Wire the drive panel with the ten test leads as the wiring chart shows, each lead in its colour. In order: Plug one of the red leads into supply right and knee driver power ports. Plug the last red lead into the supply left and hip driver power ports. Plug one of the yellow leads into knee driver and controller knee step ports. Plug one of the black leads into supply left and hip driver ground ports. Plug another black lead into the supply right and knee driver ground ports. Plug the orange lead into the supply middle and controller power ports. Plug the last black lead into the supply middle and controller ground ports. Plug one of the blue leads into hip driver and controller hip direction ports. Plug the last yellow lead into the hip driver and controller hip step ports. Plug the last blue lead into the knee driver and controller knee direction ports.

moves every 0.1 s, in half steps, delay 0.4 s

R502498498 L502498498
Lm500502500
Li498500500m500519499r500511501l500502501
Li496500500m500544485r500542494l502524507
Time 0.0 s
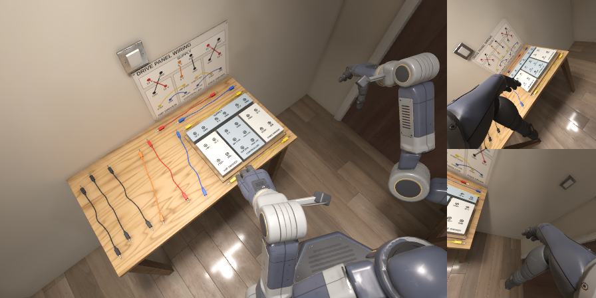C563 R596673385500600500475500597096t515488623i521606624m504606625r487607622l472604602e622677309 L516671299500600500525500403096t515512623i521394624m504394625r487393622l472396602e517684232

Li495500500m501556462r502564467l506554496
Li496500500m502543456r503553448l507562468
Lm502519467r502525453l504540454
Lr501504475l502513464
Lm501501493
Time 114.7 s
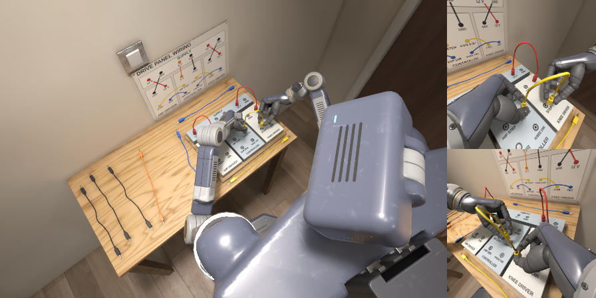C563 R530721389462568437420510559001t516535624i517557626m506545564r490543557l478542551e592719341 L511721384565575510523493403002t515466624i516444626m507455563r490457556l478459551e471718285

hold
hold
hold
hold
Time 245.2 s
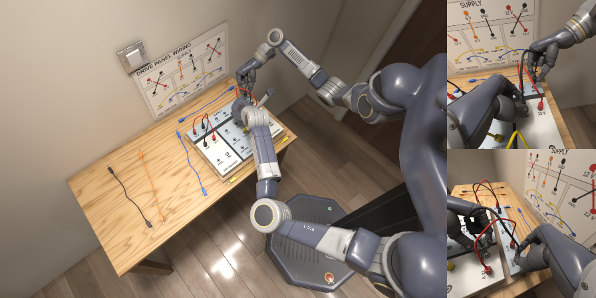C563 R514720427497584446400499503001t515534625i516556626m507545563r490543556l478542551e597703408 L517720403533586538575501434000t515462624i516441625m507455563r490458556l478458551e525684287

hold
R503500496 L500500498
R501504496502500498500 L500504498502500500500
R501508496e501496504 L500506498
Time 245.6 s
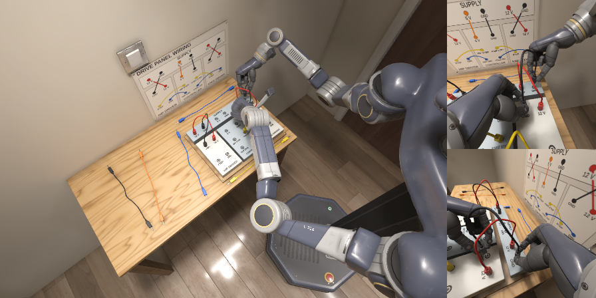C563 R514720427497584446400499503001t515534625i516556626m507545563r490543556l478542551e597703408 L517720403533586538575501434000t516462624i516441625m507455563r490457556l478458551e525684287

R501510496500498498500 L501508496
R502510498500500498500 L501510496
R500510498 L500510498
R500508498 L502508498
L505506497
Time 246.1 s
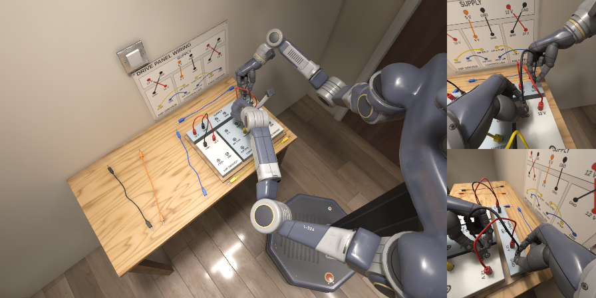C563 R514721426498585447400500503001t515534625i516556626m507545563r490543556l478542551e597703408 L517721403533586539575501434000t516462624i516441625m507455563r490457556l478458551e525685287

R503502496
L500502498
Rt502511497
Rt502513496i502488496
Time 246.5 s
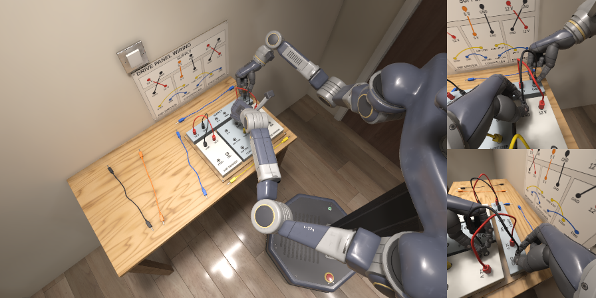C563 R514724427499585447400500503001t515534625i516556626m507545563r490543556l478542551e597703408 L517723403533586539575502434000t516462624i516441625m507455563r490457556l478458551e526686287

Rt502515495i502487495
Rt502520493i503482493 Lt502481492i504521491
Rt504531486i506470485m500500501r500499501l500500501 Lt503468484i506532483m500500501r500500501
R503498496t506543475i509459473 Lt505461477i508538476
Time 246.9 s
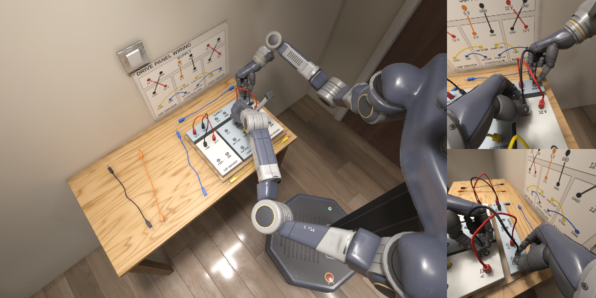C563 R514724426499585447400500503001t515534625i516556626m507545563r490543556l478542551e597703408 L517724403533586539575502434000t516462624i516441625m507455563r490457556l478458551e526686287

Rm499500500 L502498498i507539475
R500500498t506540478i509461475m500500499r500501499l500500499 L502500498r500500499
R500504500t505532485i507466482m500500498r500501498 L502504498m500500499
R502508498t504524490i505473487m500501497l500501498 L503510496t505463478
